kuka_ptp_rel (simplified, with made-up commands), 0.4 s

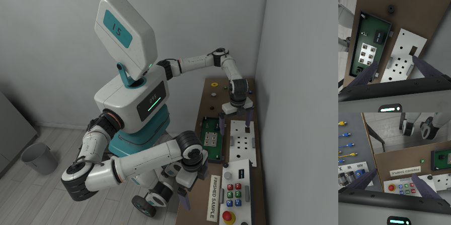R joints 119 45 -107 97 -70 91 -130, 466 -229 169, 0 0 -100, 0 100 0, 128. L joints 93 41 -88 99 -87 94 16, 471 186 83, -1 0 -100, 67 74 -1, 128. Torso joints 245. Base. Camera 664 -516 868, -48 57 -67, 84 53 -16

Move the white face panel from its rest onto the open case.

R: PTP_REL {A1 0.02, A2 0.01, A3 0.01, A4 0.06, A5 -0.01, A6 0.00, A7 0.05}
L: PTP_REL {A1 -2.43, A2 -5.56, A3 -0.59, A4 -10.55, A5 -2.49, A6 -2.01, A7 -29.06}
